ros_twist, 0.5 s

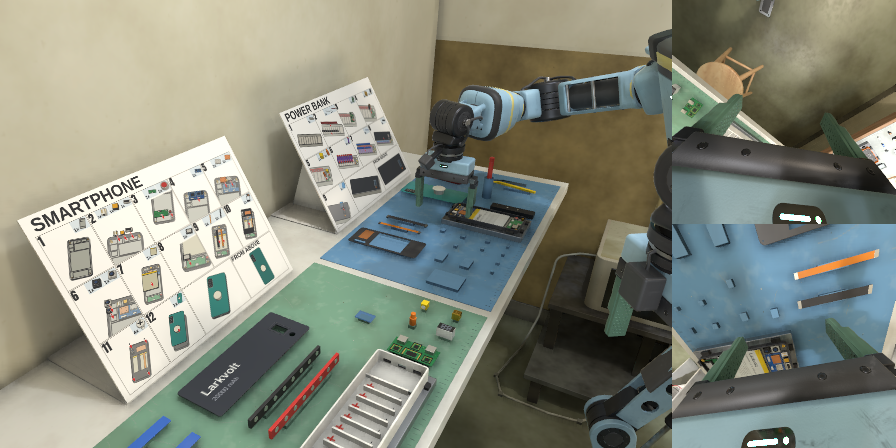R 480 -292 878, -1 0 -100, 94 -35 -1, 110. L 290 389 1041, 0 0 -100, -25 97 0, 110. Base. Camera 529 855 1418, 16 -87 -46, -98 -17 0

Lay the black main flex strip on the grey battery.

right_twist: {linear: {x: 0.141, y: -0.013, z: -0.017}, angular: {x: 0.00, y: -0.01, z: 0.00}}
right_gripper: {position: 0.110}
left_twist: {linear: {x: 0.000, y: 0.000, z: 0.000}, angular: {x: 0.00, y: 0.00, z: 0.00}}
left_gripper: {position: 0.110}
cmd_vel: {linear: {x: 0.000, y: 0.000}, angular: {z: 0.000}}
